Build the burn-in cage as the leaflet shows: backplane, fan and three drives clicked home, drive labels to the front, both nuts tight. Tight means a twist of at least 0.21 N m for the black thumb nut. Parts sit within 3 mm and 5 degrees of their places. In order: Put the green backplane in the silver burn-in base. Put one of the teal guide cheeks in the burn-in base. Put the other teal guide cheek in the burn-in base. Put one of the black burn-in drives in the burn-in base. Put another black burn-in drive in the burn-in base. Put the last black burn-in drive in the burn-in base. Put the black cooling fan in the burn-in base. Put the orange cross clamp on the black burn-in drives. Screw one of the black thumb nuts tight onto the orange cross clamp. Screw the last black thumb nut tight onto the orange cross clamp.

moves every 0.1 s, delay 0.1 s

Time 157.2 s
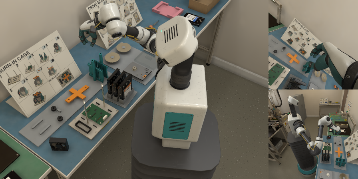C548 R443726522493600502413493548021t515529624i524565625m507565625r490540566l478539560e518735540

R488542498
R490548498
R493550497
R499551498
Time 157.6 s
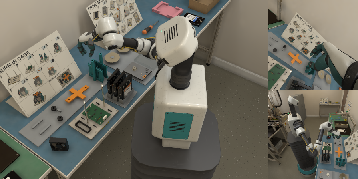C548 R440743522493600502413493548021t515529624i524565625m507565625r490540566l478539560e521745536

R503550498
R507547498
R509544498
R508533498
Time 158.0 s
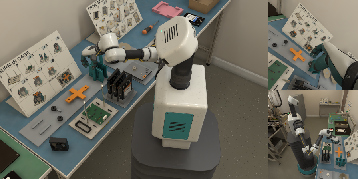C548 R442766522493600502413493548021t515529624i524565625m507565625r490540566l478539560e538752532

R505521498
R501510498
hold
hold
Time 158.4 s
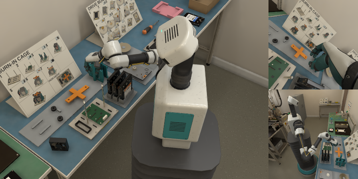C548 R444772522493600502413493548021t515529624i524565625m507565625r490540566l478539560e542752532

hold
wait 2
R498499497
hold
R498499497
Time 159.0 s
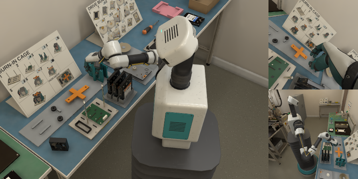C548 R444772522493600502413493548021t515529624i524565625m507565625r490540566l478539560e542753531

hold
hold
B497499505
B490498519
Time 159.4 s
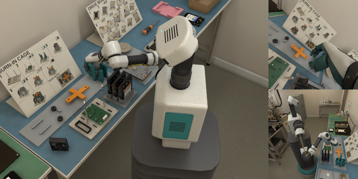C548 R443772522493600502413493548021t515529624i524565625m507565625r490540566l478539560e541754530

B481496536
B474494548
B472493550
B477494542
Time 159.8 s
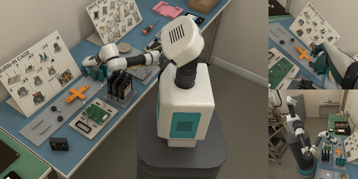C548 R440772514493600501409493540021t515529624i524565625m507565625r490540566l478539560e538754532

B486496527
hold
hold
hold
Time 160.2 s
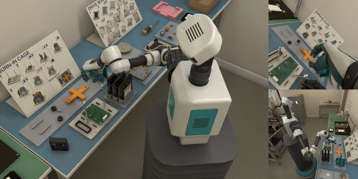C548 R441772508492600501406492532021t515529624i524565625m507565625r490540566l478539560e535756532

hold
hold
hold
hold
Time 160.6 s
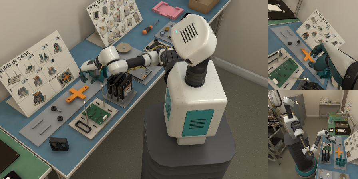C548 R440772507493600501405493532021t515529624i524565625m507565625r490540566l478539560e535755533

hold
hold
R495500508503497496500
R492500521506494491500
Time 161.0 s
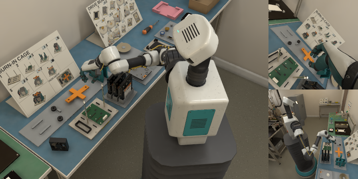C548 R440772507493600501405493532021t515529624i524565625m507565625r490540566l478539560e535752535

R488500538509490486500
R485500549510487483500
R486500554509484481500
R488500554506481481500
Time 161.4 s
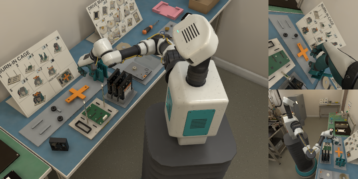C548 R437772522509599512402507519021t515529624i524565625m507565625r490540566l478539560e530741541

R491500552502479483500
R495500550498477485500
R498500545495475488500
R499500540492474492500
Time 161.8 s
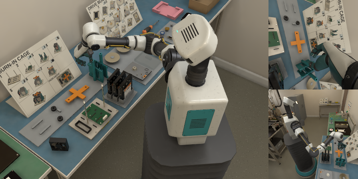C548 R434773547530593521407533487021t515529624i524565625m507565625r490540566l478539560e518740539

R500500532490474497500
R500499526488474501500
R500498520487475506500
R500499516487476510500
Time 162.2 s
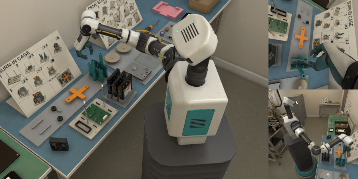C548 R434774560526595516419531450021t515529624i524565625m507565625r490540566l478539560e511736538

R500499513488477513500
R499502509488479514500
R499514505490485512500
R500527502494490508500
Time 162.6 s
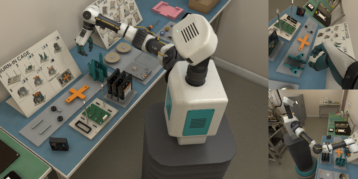C548 R432775565505600504436506424021t515529624i524565625m507565625r490540566l478539560e506733537

R501532500498495504500
R501528498
R501518498
R502508498500500500500
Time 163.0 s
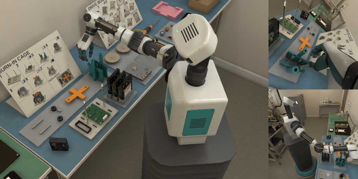C548 R431788565500600500441500420021t515529624i524565625m507565625r490540566l478539560e502736534

R502502498
hold
hold
hold
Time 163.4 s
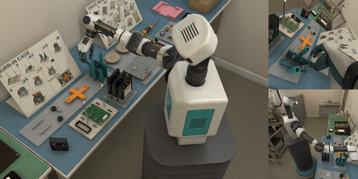C548 R431790565500600500441500420021t515529624i524565625m507565625r490540566l478539560e502736533

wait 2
R503497498
R504497498
R505497498
hold
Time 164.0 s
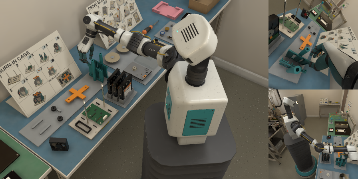C548 R432790565500600500441500419021t515529624i524565625m507565625r490540566l478539560e502736534

R503497498
hold
hold
R502501497
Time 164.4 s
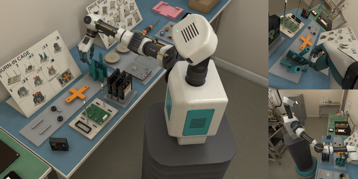C548 R432789565500600500441500420021t515529624i524565625m507565625r490540566l478539560e503736534

R503505497
R504509497
R503512498
R503515498501500500500
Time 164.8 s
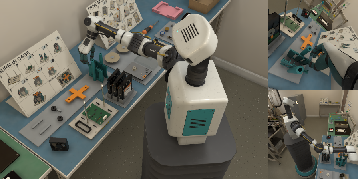C548 R433792565500600500441500420021t515529624i524565625m507565625r490540566l478539560e503737534

R502515497t500504500i500495500m500495500
R502511497
R501506497t500504500i499495500m500494500
R502501498t500504500i499495500m500494500
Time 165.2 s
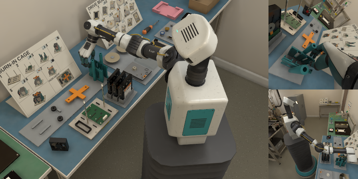C548 R433799565500600500441500420013t515532624i524561625m507560626r490540566l478539560e501739532

Ri500495500m500494500
Rt500503500i500495500m500494500
Rt500499500i500494500m500499499
Rt500501500i500498500m500498499
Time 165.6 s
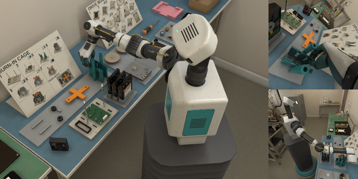C548 R433799565500600500441500419006t515534625i524555626m507555626r490540566l478539560e501739531

Rt501510497i499496498m499494497r500500499l500500499
Rt502520493i498493496m499490496r500500497l501500497
R502495498t503525490i497489495m499488494
R502490498r500500497l501501497
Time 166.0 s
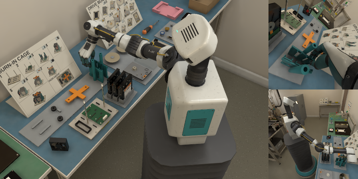C548 R433799565500600500441501420004t515535624i524555625m507554625r490540564l479539558e501739531

R502482498r500500497l501501497
R502474497t502523491i498488495
R502469495r500500497l500500498
R502469491
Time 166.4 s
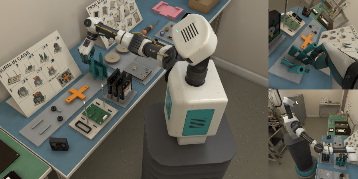C548 R433792565500600501441501420003t516536624i524555625m508554625r490540560l479540555e504738534

R501469484m498488494r500501497l500500498
R499470473
R498471461
R498472452r499501499l500501499
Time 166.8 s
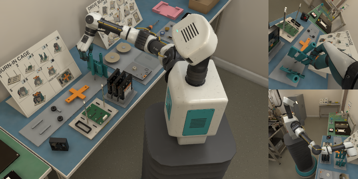C548 R432781557500600501441501419003t516536624i524554625m508554625r490541558l479540553e512735539

R498472447
R497473446
R496473447r500501499l500501499
R496473447499499500500
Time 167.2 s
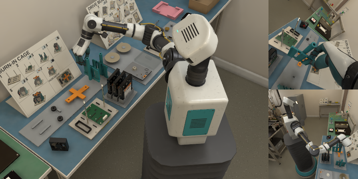C548 R430769534500600501441501419003t516536624i524554625m508554625r490542557l478541552e520730544

R495472447
R496473447
R496472446
R496473446
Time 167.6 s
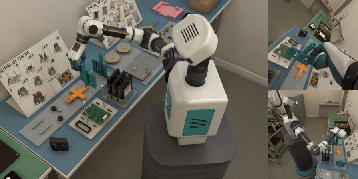C548 R429758513500600501441501419003t516536624i524554625m508554625r490542556l478542551e515736539

R495473447
R495473447
R496473447
R496473447
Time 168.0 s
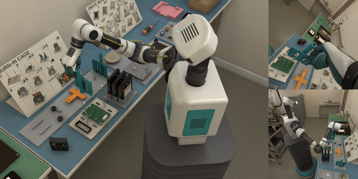C548 R427749494500600500441500419003t516536624i524554625m508554625r490542556l478542551e504746528

R497482455
R498500470
R500512486
R502511495500499500500
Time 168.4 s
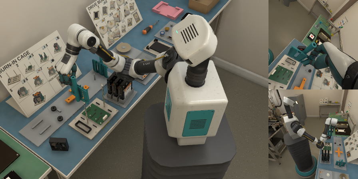C548 R425746478500600500441501419003t516536624i524554625m508554625r490542556l478542551e489755509

R502505499
R501502499
hold
hold
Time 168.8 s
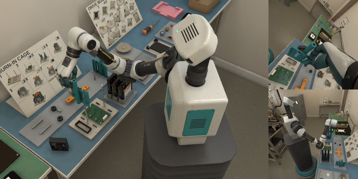C548 R425749478500600500442500419003t516536624i524554625m508554625r490542556l478542551e491757507

hold
hold
hold
hold
hold
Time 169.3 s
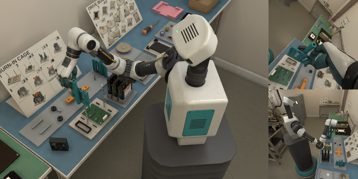C548 R425749478500600500442500419003t516536624i524554625m508554625r490542556l478542551e491757507

hold
R500499499
hold
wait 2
R503498501
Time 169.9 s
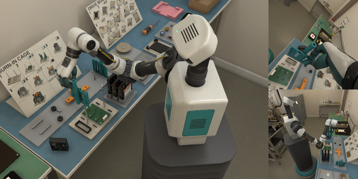C548 R425749478500600500442500419003t516536624i524554625m508554625r490542556l478542551e491757507

R505499504499500500500
R507500508498500500500
R509500510498500500500
R510501512498499500500
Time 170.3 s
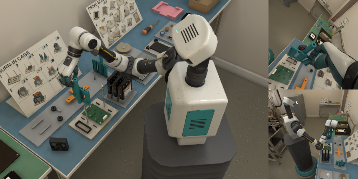C548 R427749481500600499442499419003t516536624i524554625m508554625r490542556l478542551e496755515

R510501511497499500500
R507501507
R504501503
R502501500
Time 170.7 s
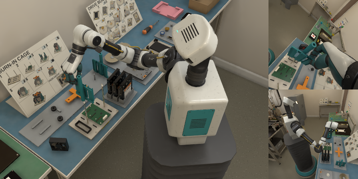C548 R430751485500600496443497418003t516536624i524554625m508554626r490542556l478542551e502751524

R501500499
hold
Rt503524490i497490496
hold
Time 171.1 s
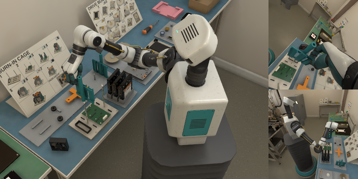C548 R430751485500600496443497418003t516536624i524554625m508554626r490542556l478542551e503751524

hold
hold
R500499499
R500501499
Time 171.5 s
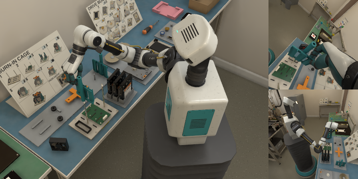C548 R430751485500600496443497418003t516536624i524555625m508554625r490542556l478542551e503751524

R501502498
R501504498
R501504498
R500503499
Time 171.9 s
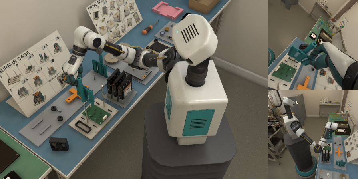C548 R430753485500600496443497418003t516536624i524555625m508554626r490542556l478542551e504752524

R500502499
hold
hold
hold
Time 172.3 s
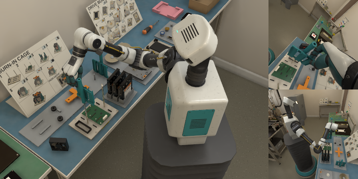C548 R430755485500600496443497418003t516536624i524555625m508554626r490542556l478542551e504753524

R501502498
R502509498500500501500
R502521499
R501531500
R501537499t502523491
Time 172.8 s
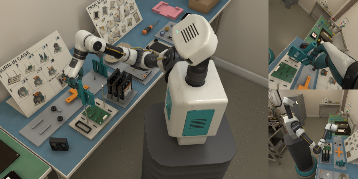C548 R430761485500600496443496418003t516536624i524555625m508554626r490542556l478542551e508756524

R501541498
R500542498
R500542499
R501542499
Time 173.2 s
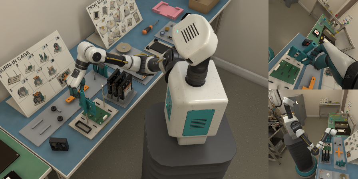C548 R430776485500600496443496418003t516536624i524555625m508554626r490542556l478542551e513762520

R501540499
R501532499
R500522499
R500511499
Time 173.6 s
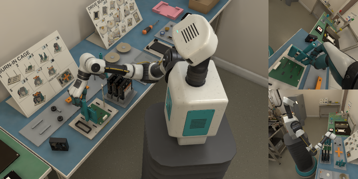C548 R430793485500600496443496418003t516536624i524555625m508554626r490542556l478542551e518768514

hold
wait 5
R500498499
hold
hold
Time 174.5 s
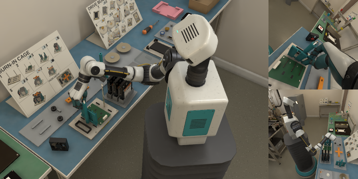C548 R430796485499600496443496418003t516536624i524555625m508554626r490542556l478542551e518770513

R500498499500499500500
R500498499499498500500
R500499499499498501500t501523491
R500501499499498501500
R501503499
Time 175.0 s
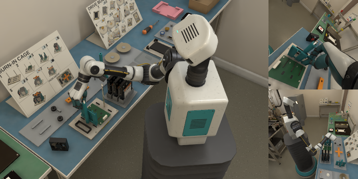C548 R430796485499600495445495417003t516536624i524555625m508554626r490542556l478542551e518769513

R500504499500499500500
R500503499
R500501499
R501500499
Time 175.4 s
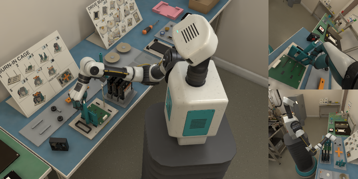C548 R430798485499600495446495416003t516536624i524555626m508554626r490542556l478542551e518770513

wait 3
R500499499t500512496i499495498m498493497
R500500499t499500500i500499500m500499500
Rt500498500i500502500m500502500
Rt500496500i500504500m501504500
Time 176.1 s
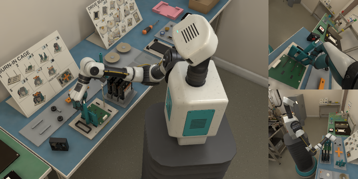C548 R430798485499600495446495416004t516536624i524556626m508554626r490542556l478542551e518770513

Ri500504500m500504500
Ri500503500m500503500
Rt500501500i500502500m499504500r500498503l500500502
R501495498m499502499r500498506l500499503
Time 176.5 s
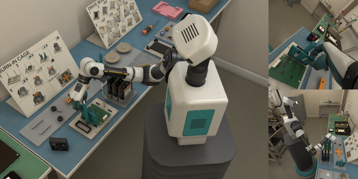C548 R430799485499600495446495416013t516532624i524560626m508559626r490542556l478542551e518770513

R501489498r500498506l501497504
R500478500t499496500i500504500m499504500r500500503l501498505
R500465502500501499500r500500502l500500503
R499464510501507496500r500500502l500500503
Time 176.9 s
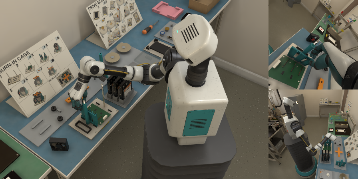C548 R430793486499600495446495416016t515531624i524562626m507563625r490540562l479539556e517767516

R498475523502516493500r500500502
R497487533503522489500r500500502l501499502
R496492538504524488500r500500502
R496492540504525488500
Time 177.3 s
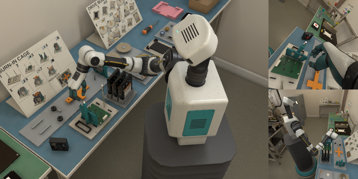C548 R429784496509600497428504431021t515529624i524564626m506565626r490540565l479539559e515760523

R497493539504525488500
R498493539504526489500
R500493539504526490500
R501493539504526491500
